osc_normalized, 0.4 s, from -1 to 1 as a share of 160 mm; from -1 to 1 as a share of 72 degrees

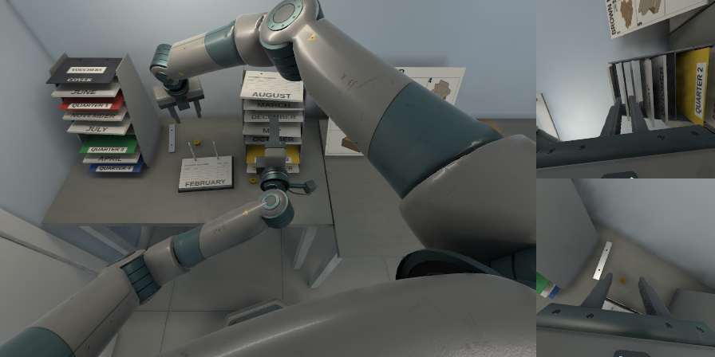R 817 33 142, 37 2 -93, 6 -100 0, 61. L 594 -196 235, 95 -31 0, 0 0 -100, 17. Base. Camera 124 -23 715, 53 -18 -83, -31 -95 0

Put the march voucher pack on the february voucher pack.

[0.000, 0.000, 0.000, 0.000, 0.000, 0.000, 0.05, 0.233, -0.082, 0.006, 0.000, 0.000, 0.000, 0.74, 0.000, 0.000, 0.000]
